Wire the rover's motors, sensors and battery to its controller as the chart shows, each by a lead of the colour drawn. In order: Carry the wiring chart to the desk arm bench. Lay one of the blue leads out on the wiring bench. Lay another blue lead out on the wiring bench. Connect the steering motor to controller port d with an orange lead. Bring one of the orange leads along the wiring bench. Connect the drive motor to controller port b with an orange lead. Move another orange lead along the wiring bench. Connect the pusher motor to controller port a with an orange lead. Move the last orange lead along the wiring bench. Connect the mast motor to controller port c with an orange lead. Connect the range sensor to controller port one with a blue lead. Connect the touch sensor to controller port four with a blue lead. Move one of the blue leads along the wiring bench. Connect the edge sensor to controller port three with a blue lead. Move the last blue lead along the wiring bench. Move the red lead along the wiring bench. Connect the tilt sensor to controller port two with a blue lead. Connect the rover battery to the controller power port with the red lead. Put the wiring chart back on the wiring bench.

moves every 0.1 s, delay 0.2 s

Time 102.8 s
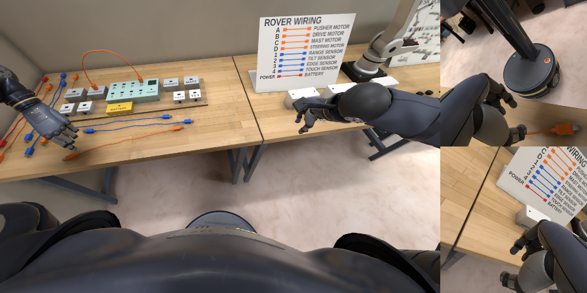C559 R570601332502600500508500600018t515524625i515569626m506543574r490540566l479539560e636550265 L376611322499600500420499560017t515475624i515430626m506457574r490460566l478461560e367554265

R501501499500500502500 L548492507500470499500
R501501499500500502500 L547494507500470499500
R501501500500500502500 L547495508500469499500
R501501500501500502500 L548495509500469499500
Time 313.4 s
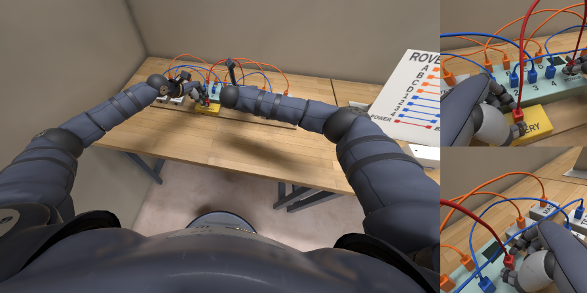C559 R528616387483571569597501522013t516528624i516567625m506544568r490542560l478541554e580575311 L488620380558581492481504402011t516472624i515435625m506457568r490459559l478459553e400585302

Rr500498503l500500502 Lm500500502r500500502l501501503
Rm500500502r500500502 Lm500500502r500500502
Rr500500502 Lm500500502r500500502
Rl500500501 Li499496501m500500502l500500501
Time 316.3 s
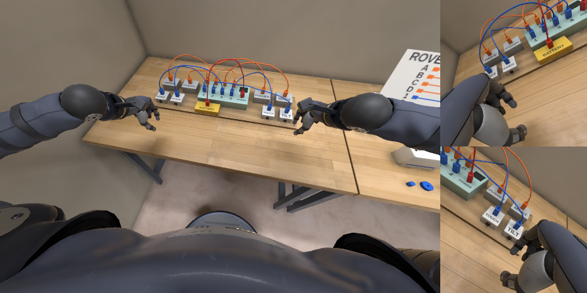C559 R568603331489599504512498599017t515525624i515569626m506544574r490540566l478539560e638549261 L445604336512599500491501400018t515476624i515430626m506456574r490460566l479461559e369562268

hold
hold
L500500500
R500497500 L500497500e500497500
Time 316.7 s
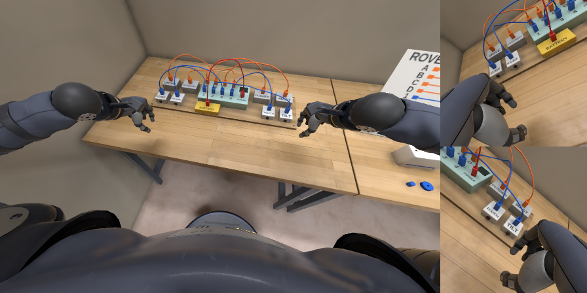C559 R571603330491600501508499600017t515525624i515569626m506544574r490540566l478539560e639549257 L443603335509600499492500400018t515476624i515430626m506456574r490460566l479461559e368560266

R500493500e500492500 L500493500e500491500
R500488500e500487500 L500489500e500487500
R500485499e500484500 L500485500e500483500
R500480499e500480500 L500480500e500479500
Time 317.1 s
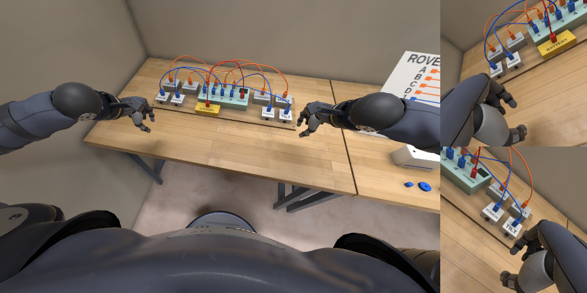C559 R571603330491600502508499600017t515525624i515569626m506544574r490540566l478539560e639550257 L443603335509600499492500400018t515476624i515430626m506456574r490460566l479461559e368560266

R500476500e500477500 L500476500e500477500
R500473500e500476500 L500473499e501477501
R500473500e500477500 L500473499e501478501
R500476500e500478500 L500476500e501479501
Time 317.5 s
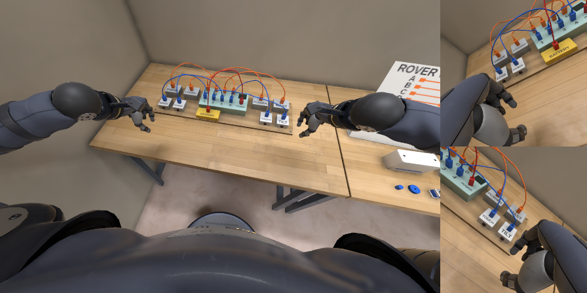C559 R571603330491600502508499600017t515525624i515569626m506544574r490540566l478539560e639550257 L443603335509600499492500400018t515476624i515430626m506456574r490460566l479461559e368561267

R500479500e500478500 L500479500e501478501
R500479500e500479500 L500479500e500479500
R500480500e500480500 L500480500e500480500
R500481500e500481500 L500482500e500481500
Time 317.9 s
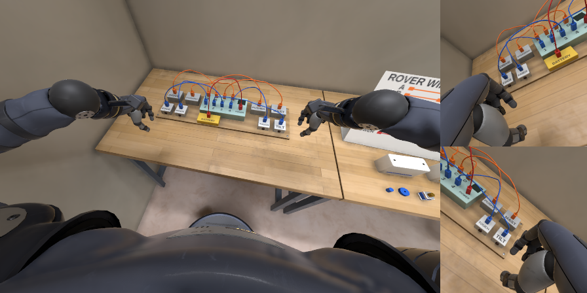C559 R571601330491600502508499600017t515525624i515569626m506544574r490540566l478539560e639548257 L443601335509600499492500400018t515476624i515430626m506456574r490460566l479461559e368559267

R500481500e500482500 L500481500e500481500
R500482500e500482500 L500481500e500481500
R500482500e500481500 L500481500e500481500
R500482500e500481500 L500482500e500481500
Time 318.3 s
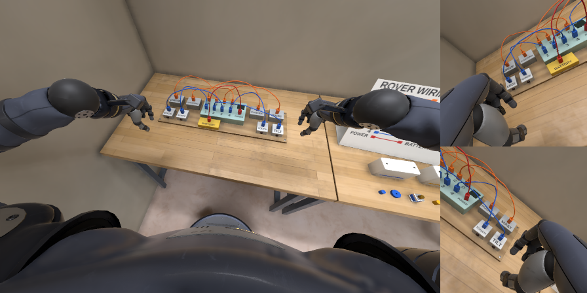C559 R571601330491600501508499600017t515525624i515569626m506544574r490540566l478539560e639549257 L443601335509600499492500400018t515476624i515430626m506456574r490460566l479461559e368560267

R500481500e500481500 L500482500e500482500
R500482500e500482500 L500482500e500482500
R500482500e500482500 L500482500e500482500
R500481500e500482500 L500481500e500482500
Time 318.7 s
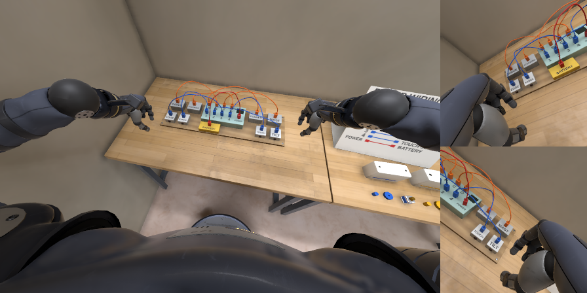C559 R571601330491600502508499600017t515525624i515569626m506544574r490540566l478539560e639549257 L443601335509600499492500400018t515476624i515430626m506456574r490460566l479461559e368560267

R500482500e500482500 L500482500e500482500
R500483500e500482500 L500483500e500482500
R500483500e500482500 L500483500e500482500
R500482499e500482500 L500481500e500482500
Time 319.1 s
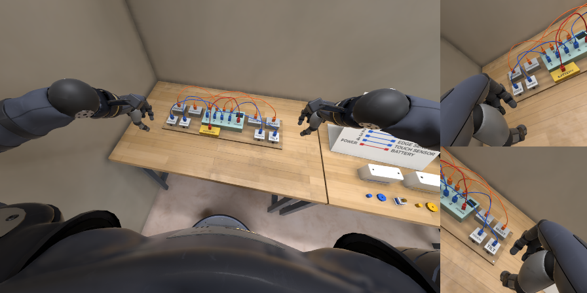C559 R571601330491600502508499600017t515525624i515569626m506544574r490540566l478539560e639549257 L443601335509600499491500400018t515476624i515430626m506456574r490460566l479461559e368560267

R500481499e500482500 L500481500e500481500
R500481500e500481500 L500482499e501481500
R500481500e500480501 L500481499e501480500
R500483500e500479501 L500483500e500479500
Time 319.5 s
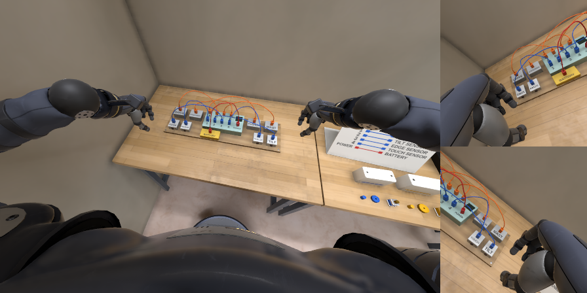C559 R571601330491600501508499600017t515525624i515569626m506544574r490540566l478539560e639550257 L443601335509600499492500400018t515476624i515430626m506456574r490460566l479461559e368560267

R500487500e500483501 L500486500e500482500
R500491500e500489500 L500491500e500489500
L500496500
hold
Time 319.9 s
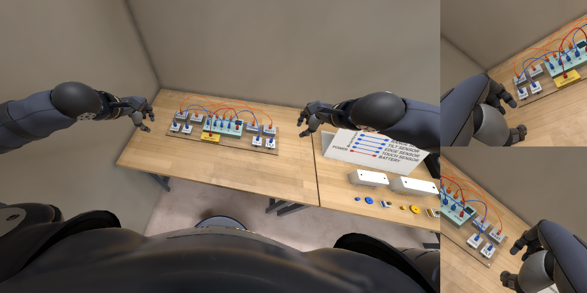C559 R571603330491600501508499600017t515525624i515569626m506544574r490540566l478539560e639548257 L443603335509600499492500400018t515476624i515430626m506456574r490460566l479461559e368559267

hold
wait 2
Rt500497501i500505501m500500503r500500501
Rt500486502i500515502m499504520r500497509l501499503
Rt500474501i503526501m497525542r498510538l501499522
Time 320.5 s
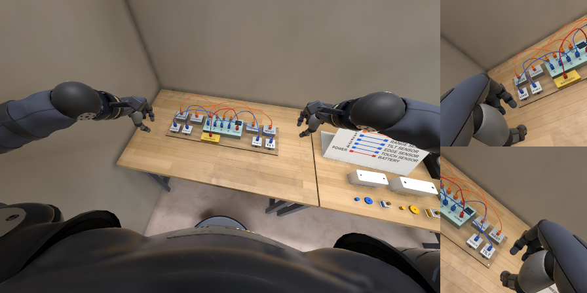C559 R571603330491600502508499600017t515524624i515569626m506544574r490540566l478539560e639548257 L443602335509600499492500400018t515476624i515430626m506456574r490460566l479461559e368559267

Rt500470498i504526498m497548544r497538553l498520544
Rt500477496i505520496m499556527r497564541l491555541
Rt500488497m501533507l492559519
Rm501518500r500530500l496537499
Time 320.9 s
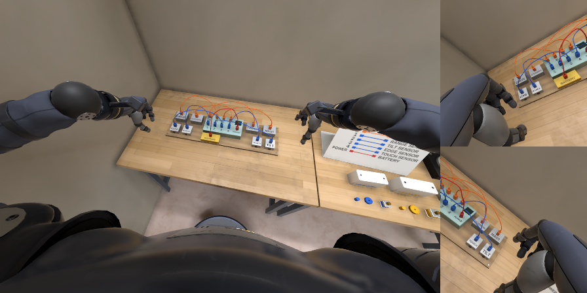C559 R571603330491600502508499600077t515496625i518597627m503579623r488562616l478548598e639548257 L443602335509600499492500400018t515476624i515430626m506456574r490460566l479461559e368559267

Rr500512498l501514495
Rl501508496
Rm500501500l500506497
B500500504
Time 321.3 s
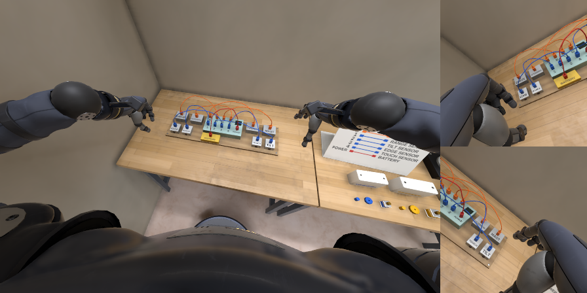C559 R571603330491600502508499600096t515488623i520601626m504606625r487606622l472601604e639548257 L443602335509600499492500400018t515476624i515430626m506456574r490460566l479461559e368559267

B500500511
B500500518
B500500524
L498500500 B500500530
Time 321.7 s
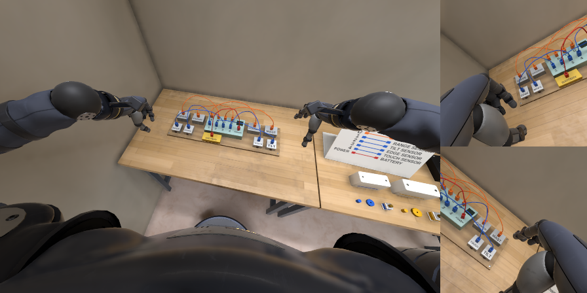C559 R571603330491600502508499600096t515488623i520601626m504606625r487607622l472604602e639548256 L443602335509600499492500400018t515476624i515430626m506456574r490460566l479461559e368559268

R499499500 B500500536
L499500499500499500500 B500500542
R499500500 B500500548
B500500553
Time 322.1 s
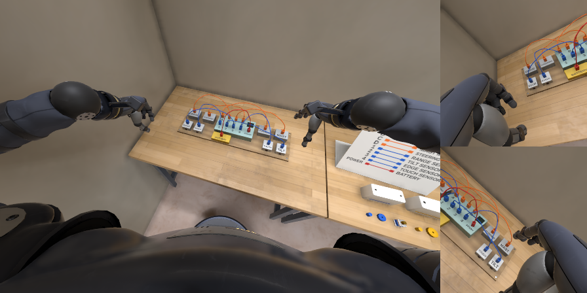C559 R571602330491600502508499600096t515488623i520601626m504606625r487607622l472604602e640548255 L443602335509600499492500400018t515476624i515430626m506456574r490460566l479461559e369559268

B500500557
B500500561
B500500566
R500499500 B500500570
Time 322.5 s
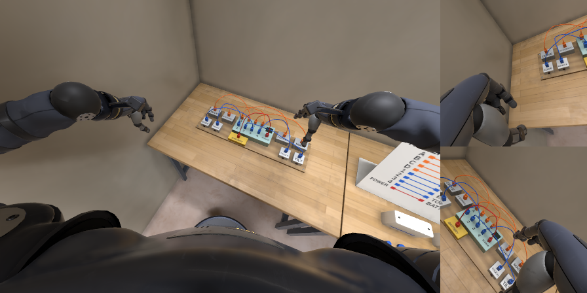C559 R570603330491600502508499600096t515488623i520601626m504606625r487607622l472604602e639548257 L443602335509600499492500400018t515476624i515430626m506456574r490460566l479461559e368559266

B500500574
R499500500 B500500577
R499500500 L499500499 B500500579
B500500581
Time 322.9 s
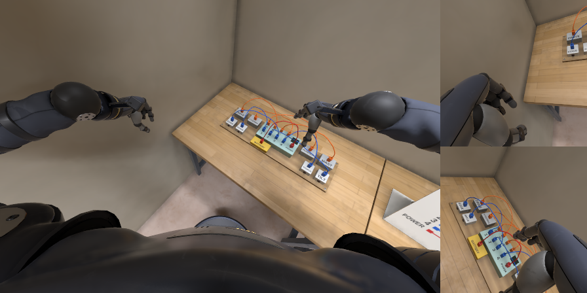C559 R570603330491600502508499600096t515488623i520601626m504606625r487607622l472604602e639548257 L443602335509600499492500400018t515476624i515430626m506456574r490460566l479461559e368559266

B500500583
B500500584
B500500585
B500500585
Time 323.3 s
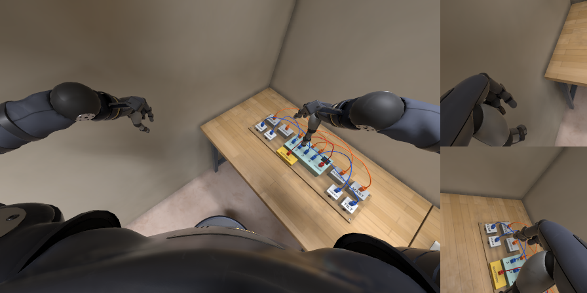C559 R570603330491600501508499600096t515488623i521601626m504606625r487607622l472604602e640548253 L443602334509600499492500400018t515476624i515430626m506456574r490460566l479461559e370558270

B500500585
B500500584
B500500583
B500500581
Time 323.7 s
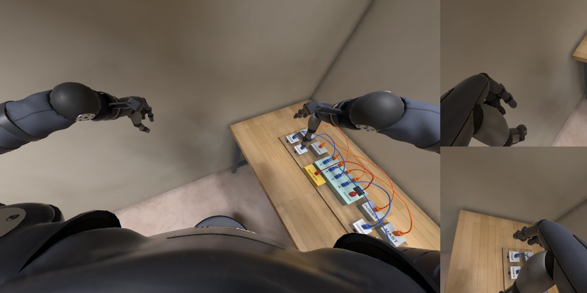C559 R570603330491600501508499600096t515488623i521601626m504606625r487607622l472604602e640548253 L443602334509600499492500400018t515476624i515430626m506456574r490460566l479461559e370558270

B500500579
B500500576
B500500573
B500500570
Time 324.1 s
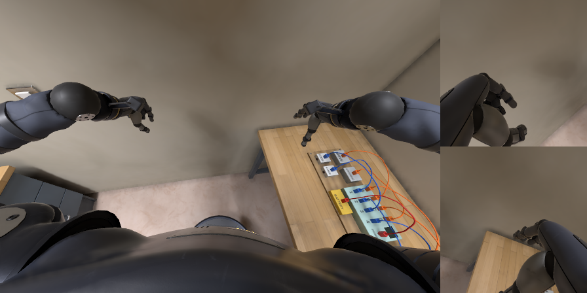C559 R570603330491600501508499600096t515488623i521601626m504606625r487607622l472604602e640548253 L443602334509600499492500400018t515476624i515430626m506456574r490460566l479461559e369558270

B500500566
B500500561
B500500556
L501500500 B500500551
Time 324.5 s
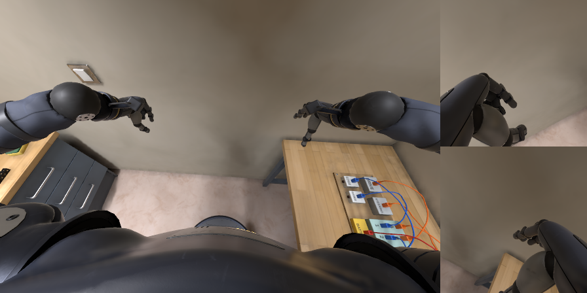C559 R570602330491600501508499600096t515488623i521601626m504606625r487607622l472604602e640548254 L443602334509600499492500400018t515476624i515430626m506456574r490460566l479461559e369558269

B500500546
R501500500 B500500540
B500500534
R501500499 L501499500 B500500528
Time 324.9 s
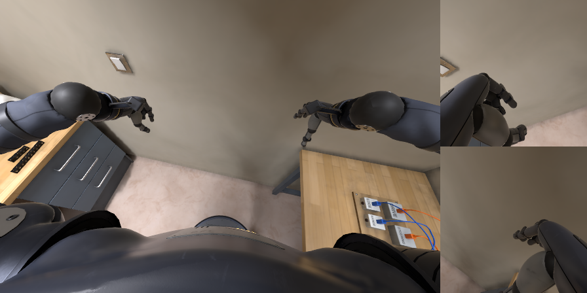C559 R570602330491600501508499600096t515488623i521602626m504606625r487607622l472604602e639548257 L443603335509600499492500400018t515476624i515430626m506456574r490460566l479461559e368558266

B500500522
B500500516
R501500500 L501500501 B500500510
B499500504
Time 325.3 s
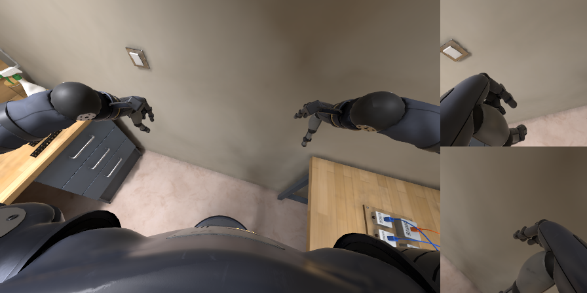C559 R571603330491600502508499600096t515488623i521602625m504606625r487607622l472604602e639548256 L443602335509600499492500400018t515476624i515430626m506456574r490460566l479461559e369559267

B493500500
B483500499
R500499497500500500500 B472500500
B461500500
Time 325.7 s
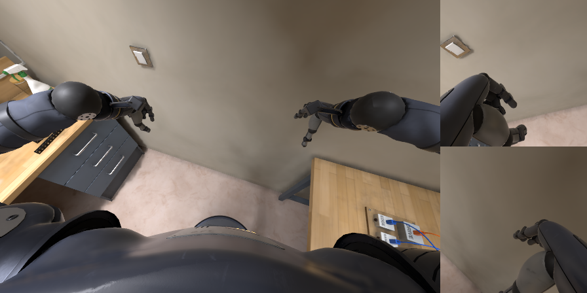C559 R571603329491600501508500600096t515488623i521602625m504606625r487607622l472604602e639548257 L443603334509600499492500400018t515476624i515430626m506456574r490460566l479461559e368559266

B451500500
B444500499
B439500500
B436500500
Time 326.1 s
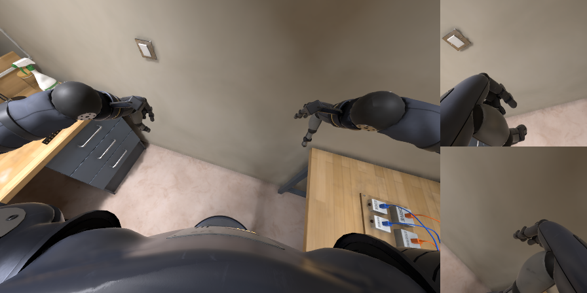C559 R571603330491600501508500600096t515488623i521602625m504606625r487607622l472604602e639548260 L443602335509600499492500400018t515476624i515430626m506456574r490460566l479461559e369559270

B434500500
R500499499 B435500500
B438500500
B443500500
